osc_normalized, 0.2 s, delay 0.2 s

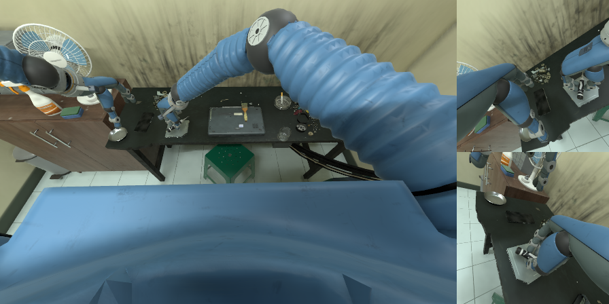R 697 305 805, 0 1 -100, 72 70 0, 19, tips 27 51 198, 42 95 199, 11 96 199, -19 69 90. L 651 501 955, 0 0 -100, -100 0 0, 146, tips 26 11 198, 42 -161 200, 11 -161 200, -18 -64 106. Camera 90 6 1488, 51 -2 -86, -2 -100 1

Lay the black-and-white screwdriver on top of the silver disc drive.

[-0.004, -0.002, -0.018, 0.000, 0.000, 0.000, 0.95, 0.000, 0.000, 0.000, 0.000, 0.000, 0.000, 0.000, 0.000, 0.000, 0.000, 0.000, 0.000, 0.000, 0.000, 0.000, 0.000, 0.000, 0.000, -0.90, 0.000, 0.000, 0.000, 0.000, 0.000, 0.000, 0.000, 0.000, 0.000, 0.000, 0.000, 0.000]
